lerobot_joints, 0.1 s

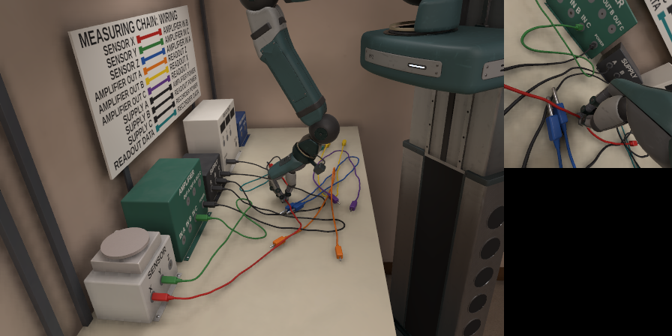R joints 43 84 126 -68 -13, 292 -206 15, -7 -12 -99, 84 -54 0, 0, tips 14 42 124, 24 48 125, 6 48 125. Torso joints 848. Base. Camera 659 647 567, -28 -85 -44, -93 35 -9
{"j1.pos": 42.9, "j2.pos": 84.1, "j3.pos": 125.9, "j4.pos": -67.7, "j5.pos": -13.0, "grip.pos": 0, "thumb_x.pos": 14.2, "thumb_y.pos": 42.0, "thumb_z.pos": 124.4, "index_x.pos": 24.3, "index_y.pos": 47.5, "index_z.pos": 124.9, "middle_x.pos": 6.0, "middle_y.pos": 48.3, "middle_z.pos": 125.1, "t1.pos": 848.1, "forward.pos": 0.0, "left.pos": 0.0, "turn_left.pos": 0.0}

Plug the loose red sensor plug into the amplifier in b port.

{"j1.pos": 42.9, "j2.pos": 84.1, "j3.pos": 125.9, "j4.pos": -67.7, "j5.pos": -13.1, "grip.pos": 1, "thumb_x.pos": 19.6, "thumb_y.pos": 77.4, "thumb_z.pos": 105.3, "index_x.pos": 17.2, "index_y.pos": 30.6, "index_z.pos": 116.2, "middle_x.pos": 4.0, "middle_y.pos": 31.8, "middle_z.pos": 114.7, "t1.pos": 848.1, "forward.pos": 0.1, "left.pos": 0.0, "turn_left.pos": 0.0}
